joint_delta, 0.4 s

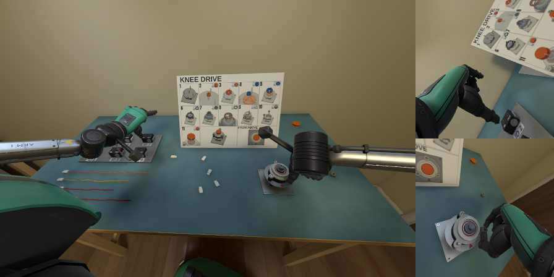R joints 112 36 -114 124 59 -91 123, 443 -111 65, 0 -1 -100, 84 -54 1, 4, tips 16 32 108, 18 57 109, 7 45 63, -10 43 56, -22 42 51. L joints 54 114 -75 134 -31 -34 102, 458 435 133, 63 32 -70, -77 24 -59, 69, tips 15 12 123, 15 -101 125, 7 -43 75, -10 -40 66, -21 -39 60. Torso joints 243. Base. Head 22 36. Camera 134 32 451, 67 30 -68, 37 -93 -5

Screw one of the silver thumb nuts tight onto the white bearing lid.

R499507499501496516477503t500497500i500503500m500500500r500499500l501500500 L500499501499501500499501t500500500i500496499m500500500r500500499l500500500 B500500500
